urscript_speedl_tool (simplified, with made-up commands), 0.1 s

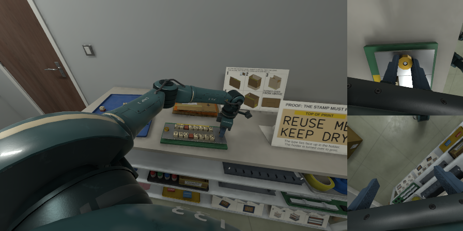R 429 223 -116, 0 100 0, -72 0 70, 110. L 258 457 435, 0 100 0, -39 0 -92, 25. Base. Head 44 38. Camera 1371, 0 61 79, 100 0 0

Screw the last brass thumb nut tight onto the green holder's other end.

right: speedl(in_tool([0.000, 0.000, 0.000, 0.00, 0.00, 0.00]), a=5)
right: rq_move(0)
left: speedl(in_tool([0.000, 0.000, 0.000, 0.00, 0.00, 2.17]), a=5)
left: rq_move(225)
set_base([0.000, 0.000, 0.00])
set_head([0.00, 0.00])
